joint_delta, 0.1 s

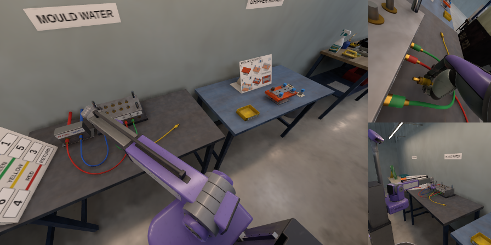R joints -16 86 278 -25 -106 132, 755 121 63, 9 6 -99, -46 -88 -9, 14, tips 14 30 122, 24 59 122, 8 60 124, -8 29 69, -18 28 71. Torso joints 710. Base. Camera 20 125 808, 53 -40 -75, -60 -80 0

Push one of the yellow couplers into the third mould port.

R505500510499502496487t502509497i500497499m499492497r500500499l502501500 B500500500
